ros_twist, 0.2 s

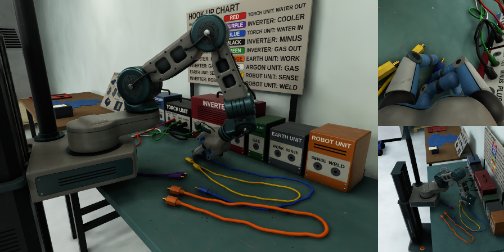R 438 38 21, -20 73 -65, 96 27 1, 25, tips 0 -22 158, -12 0 129, 0 22 157, 24 0 97. Base. Camera -9 -726 391, 45 85 -28, 88 -47 -2

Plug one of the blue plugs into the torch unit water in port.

twist: {linear: {x: -0.002, y: 0.005, z: -0.024}, angular: {x: 0.00, y: 0.00, z: 0.00}}
gripper: {position: 0.025}
thumb: {thumb_x: 0.000, thumb_y: 0.000, thumb_z: 0.000}
index: {index_x: 0.000, index_y: 0.000, index_z: 0.000}
middle: {middle_x: 0.000, middle_y: 0.000, middle_z: 0.000}
ring: {ring_x: 0.000, ring_y: 0.000, ring_z: 0.000}
cmd_vel: {linear: {x: 0.000, y: 0.000}, angular: {z: 0.00}}
